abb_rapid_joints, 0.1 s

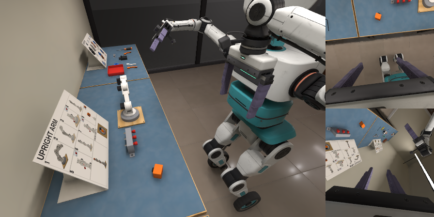R joints -10 105 18 102 4 47 -30, 497 -250 433, 47 88 -10, -55 38 74, 52. L joints 131 43 -90 108 -52 106 -109, 342 171 342, 0 0 -100, 0 -100 0, 128. Torso joints 305. Base. Camera 690 511 654, -21 -76 -62, -96 29 -3
T_ROB_R: MoveAbsJ [-9.9,104.8,18.2,101.6,3.5,47.1,-30.0], vmax, fine, tool0;
T_ROB_R: g_MoveTo 52.3;
T_ROB_L: MoveAbsJ [130.8,42.6,-90.2,108.0,-51.9,105.5,-109.2], vmax, fine, tool0;
T_ROB_L: g_MoveTo 128.0;
Set_torso [305.2];
Set_base [0.0,0.0,0.0];

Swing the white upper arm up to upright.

T_ROB_R: MoveAbsJ [-5.8,95.3,10.8,104.9,15.8,32.0,-12.8], vmax, fine, tool0;
Set_base [0.1,0.0,0.0];
